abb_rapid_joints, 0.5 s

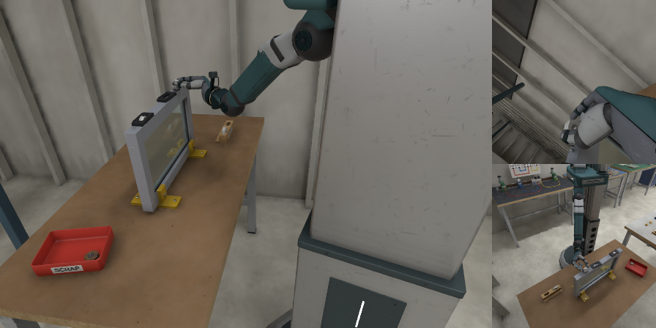R joints -70 134 1 -48 92, 280 695 1018, -29 95 7, 96 29 0, 13, tips 16 28 124, 15 67 125, 6 44 67. Torso joints 994. Base. Camera -573 36 1343, 76 37 -53, 43 -90 -2
MoveAbsJ [-69.9,133.9,1.2,-48.2,92.4], vmax, fine, tool0;
g_MoveTo 12.7;
Set_thumb [15.5,27.5,124.2];
Set_index [15.1,66.5,124.9];
Set_middle [6.4,43.9,66.9];
Set_torso [993.7];
Set_base [0.0,0.0,0.0];

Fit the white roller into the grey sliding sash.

MoveAbsJ [-69.9,133.9,1.1,-48.1,92.4], vmax, fine, tool0;
g_MoveTo 0.0;
Set_thumb [15.7,32.7,123.3];
Set_index [15.5,62.4,124.0];
Set_middle [6.3,43.9,66.8];
Set_torso [987.1];
